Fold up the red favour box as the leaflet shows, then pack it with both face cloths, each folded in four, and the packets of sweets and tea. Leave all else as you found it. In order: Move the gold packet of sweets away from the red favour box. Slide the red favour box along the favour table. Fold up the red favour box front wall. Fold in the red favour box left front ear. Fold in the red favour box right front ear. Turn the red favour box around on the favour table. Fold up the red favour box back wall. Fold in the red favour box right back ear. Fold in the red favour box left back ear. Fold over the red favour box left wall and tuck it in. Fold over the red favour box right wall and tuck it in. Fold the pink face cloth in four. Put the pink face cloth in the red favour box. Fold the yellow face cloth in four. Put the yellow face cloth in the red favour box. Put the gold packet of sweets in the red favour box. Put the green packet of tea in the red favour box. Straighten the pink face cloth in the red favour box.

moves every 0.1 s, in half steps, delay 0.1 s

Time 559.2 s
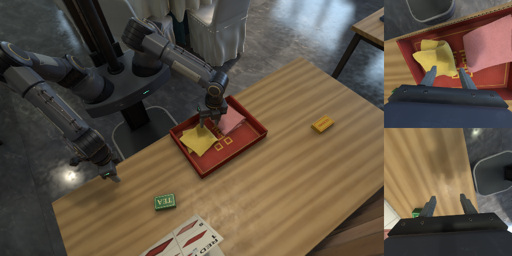C556 R413706338500600501466499594060e364602380 L503709392485599494596516524056e447617424

L496508500501536490500
L496506500501536490505
L496506498501536490500
L496506498501536490504
L496506498501536490500
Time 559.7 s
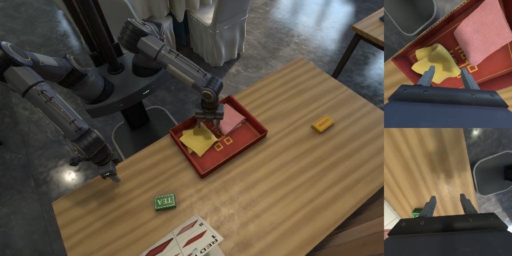C556 R413706338500600501466499594060e364602380 L502712391493600499599507492069e444618423

L496508498501536490503e484504495
L496510498499536492500
L496514500500536496503
L496514500500536498500
L496514500500536500500
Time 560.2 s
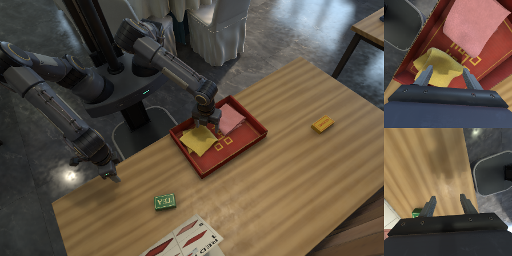C556 R413706338500600501466499594060e364602380 L501715390499600501592501461075e441618423

L496514500500538500500
L498516500500538500505e510506497
L498516500500536500500e508508495
L498516500500532500500
L498514500500520500500
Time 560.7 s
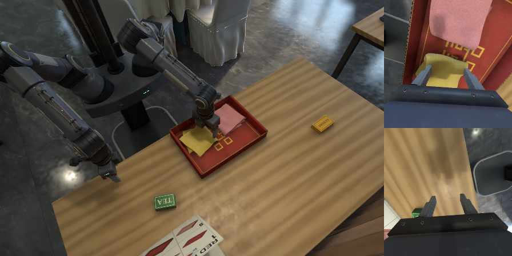C556 R413706338500600501466499594060e364602380 L501719390500600501574501433080e444618423

L500512502
L500510502498502500500
L500508504
hold
L500500502
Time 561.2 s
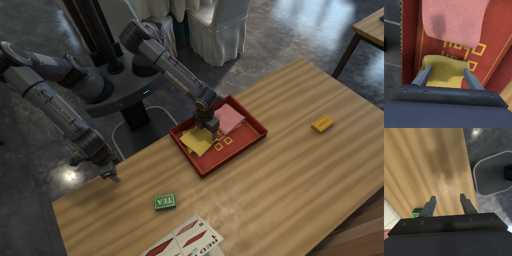C556 R413706338500600501466499594060e364602380 L501722390500600500570501428080e445618423

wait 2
L500502502
L500504502
L500506500
L500506500
L498506500500506498500
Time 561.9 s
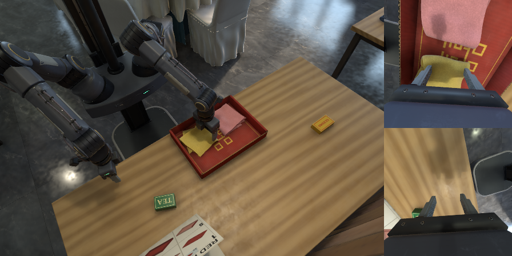C556 R413706338500600501466499594060e364602380 L501723389500600500570501428080e446619422

L498506502500514498500
L496504502500518500500
L500502502500518500500
L500502502500518500500
L500504502500518500500e504506498
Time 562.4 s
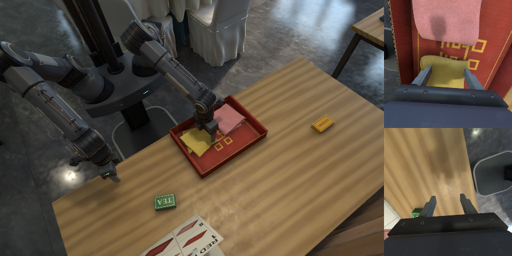C556 R413706338500600501466499594060e364602380 L501725389500600501560500420080e446619422

L500504502500518500500
L500502502500520500500
L500500502500518500500
L500502502500518500500
L500502502500518500500
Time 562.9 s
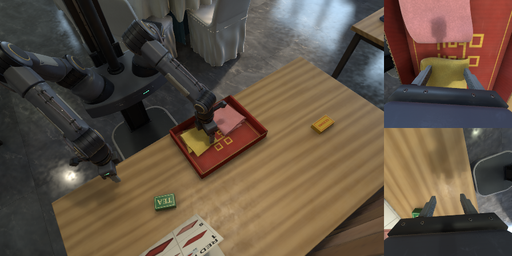C556 R413706338500600501466499594060e364602380 L501725389500600501546501411080e448619423

L500502504500520500500
L500500504500518500500
L500500502500518500500
L500500500500518500500
L500500500500518500500
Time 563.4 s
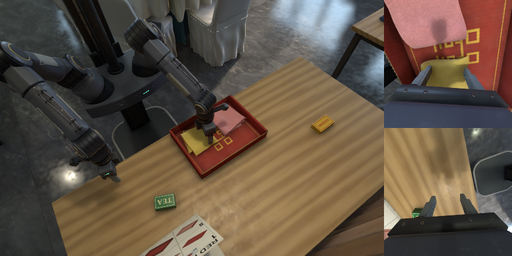C556 R413706338500600501466499594060e364602380 L501726389500600501531501405080e450618423

L500500502498516500500e502502498
L500500502498512500500
hold
hold
hold
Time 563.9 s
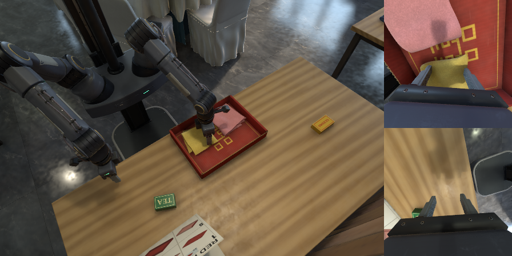C556 R413706338500600501466499594060e364602380 L501726389500600501522501402080e450618423

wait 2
L498500502500504500500
L498502504500508500500
L498502504500512500500
L498500504500516500500
L498500504500518500500
L498500504500518500500
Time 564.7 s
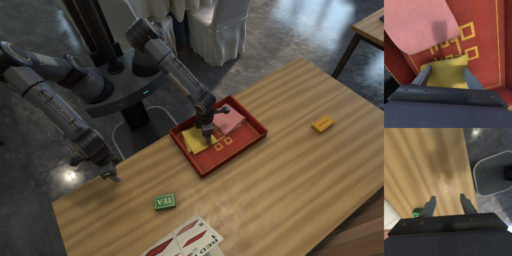C556 R413706338500600501466499594060e364602380 L500727389500600501514501401080e451618424

L498500504500516500500
L498500502500516500500
L498500502500514500500
L498500502500510500500
hold
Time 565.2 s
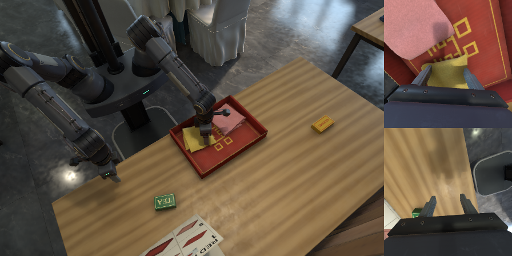C556 R413706338500600501466499594060e364602380 L500727390500600501499501400080e452617425

hold
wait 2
L500502502
L500504502
L500504502
L500504502
